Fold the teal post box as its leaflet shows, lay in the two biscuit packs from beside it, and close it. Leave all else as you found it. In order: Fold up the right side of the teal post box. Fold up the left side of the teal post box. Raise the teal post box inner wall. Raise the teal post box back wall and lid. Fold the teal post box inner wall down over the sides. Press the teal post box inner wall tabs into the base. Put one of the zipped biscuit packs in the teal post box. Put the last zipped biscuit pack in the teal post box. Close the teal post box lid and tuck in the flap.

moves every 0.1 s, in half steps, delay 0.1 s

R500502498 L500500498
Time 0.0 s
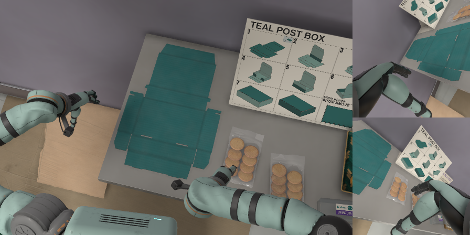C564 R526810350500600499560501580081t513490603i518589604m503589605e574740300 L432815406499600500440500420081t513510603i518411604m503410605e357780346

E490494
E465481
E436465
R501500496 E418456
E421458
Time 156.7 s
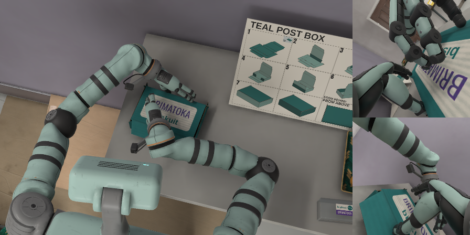C564 R480832413495594535484465592081t511494603i518588605m504589605e557817359 L502839433539592500418535546075t513504604i518416605m503417606e416816396

R503500512492500499500t500501500
Rt501500500
hold
Rt502500500
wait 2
Rt501500500 Lt500501500
R498502498 L498500496
Rt501500500 Lt499500500
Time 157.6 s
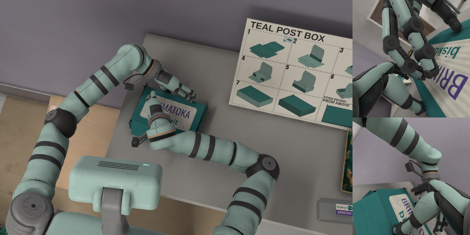C564 R480832415496595530484470594081t513494603i518588605m504589605e557814360 L502839433539592500418535546075t514504604i518416605m503417606e416816396

hold
hold
R495504488504500500500t501497500i500504498m500503499 L500508502
R490506479506500501500 L501514506500498500500
R490508475506500501500 L500514502
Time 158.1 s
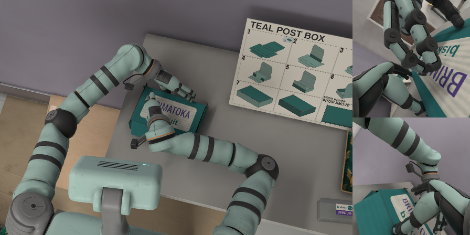C564 R479832414496595532484468593081t514493603i518589604m504591605e557815360 L502840434539592499418535546075t513504604i518416605m503417606e416817396

R491512473506500501500t500496500 L498512498
R493514472508500501500t499496500 L498508496
R494516474508500501500t499496500 L497504494i500501500
R494518480510500501500
R497518484512500501500
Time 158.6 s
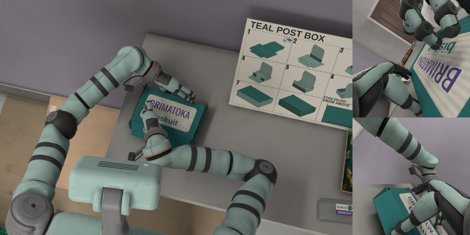C564 R477835407495592539484461591081t513487602i518589604m504592604e556820359 L502842434539592500418535545076t512504604i517416605m503417606e416818396

R497520486510500503500
R499520492508500503500
R502514500t500500499 L500500498i501502500
R503506506502500500500 L500498498
Rt499501499 L500498496
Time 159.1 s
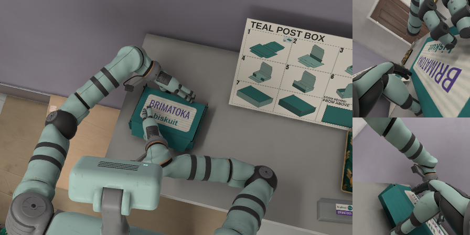C564 R477839406493589545485454588081t514486602i518589604m504592604e557825356 L502842434539592500418535545075t512504604i518416605m503417606e416818396

Li500502501
Li500501501
Rt499501501 Lt501500500
R500502500t498501501
R500502504 L498498498
R501502508t498502501i500503499 L498496498
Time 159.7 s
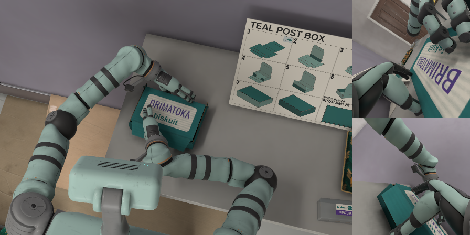C564 R477839407493589545485454588081t513486601i518589604m504592604e557825356 L502841434539592500418535545075t512505604i518418606m503417606e416818396

R501496510496500498500t499503501e503480508 L498492498
R501490508492500499500t499503501 L498492496t502500501i500499500
R503484508490498499500 L498494496
R503482510490498497500 L500496496i500499499
R503480512492500497500 L500496496t503498500
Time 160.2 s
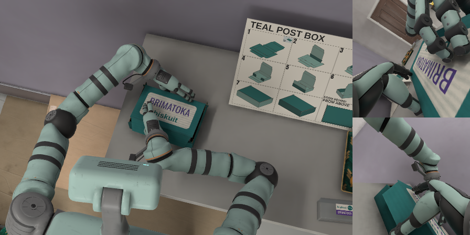C564 R478837409494591540484459590081t513487602i518592603m504592604e557821358 L501840434539592500418535546077t511506604i518417606m503417606e416817396

R503480510 L500496496t504498500
R505484510498500500500
R505488510t498501500
R505492512498500500500
R503494514496500498500
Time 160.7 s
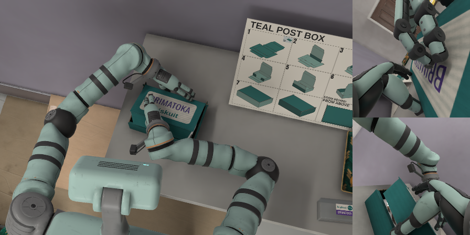C564 R479832412495593536484464592081t513488602i518592603m504592604e557817360 L502839434539592500418535546075t513504604i518417605m503417606e416816396

R503498516494500499500
R503500514490500499500t498500500
R503500508 Lt501500500
Rt499500500
R500502498
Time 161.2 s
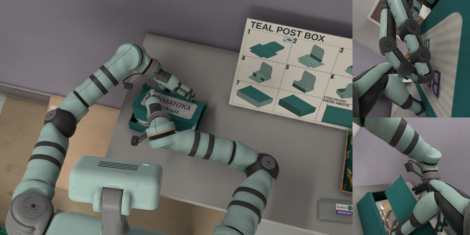C564 R480832416496595530484470594081t512487602i518592603m504592604e557814361 L502839434539592500418535545075t513504604i518417605m503417606e416816396

hold
R500502500498500498500
R501506506492498499500 L498502500500498500500
R501508514486498497500 L498502504
R501510512482500496500 L500502502500498500500t501500500
R501510506480500496500t500501501 L500502498
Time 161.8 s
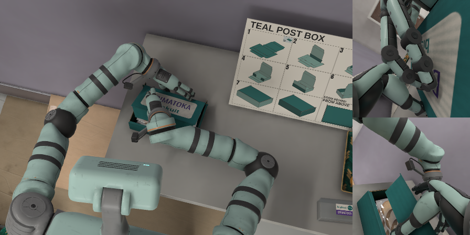C564 R480832418497597524483476596081t512487602i518592603m504592604e556812362 L501839435539592500418535545075t513504604i518417605m503417606e416816396

R498510502480500496500 L498504496
R496512500480500496500 L498504496
R496514498480500496500 L498506496t501500501
R498518500480500496500t500503501i501497501
Ri501496501
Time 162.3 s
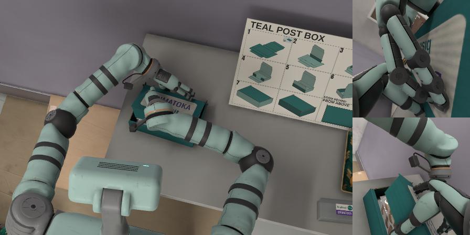C564 R480835418500600505483495598081t513485602i517594602m503594604e552808364 L501839434539592500418535545076t511505604i518417605m503417606e416817396

R500512500492498499500t498505501m501497501
Ri501496501 Lt505498501
Rt497505501m501496501 Lt505498500
Rt496505501i501496501 Lt505498500
R502510500498500500500t498508502 Lt505498500
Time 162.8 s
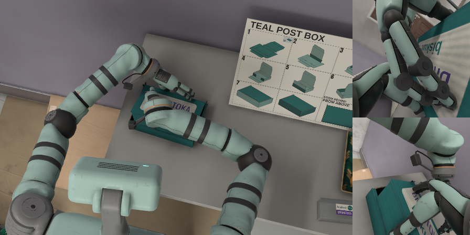C564 R480835418501600501483499599081t515485601i517593602m503594603e551808365 L501839435539592500417535545076t511505605i518417605m503417606e416816396

R502502498504498502500t498515504i500491503m500494501 L500504498t505499500
R500496498510498501500t499524504i500486504m500491501 Lt505500500
R500496504508500501500t499527504i499484504m500491501
R503502510t499523503m500493502 Lt505501500
R505508510496498498500t498516503i500491503
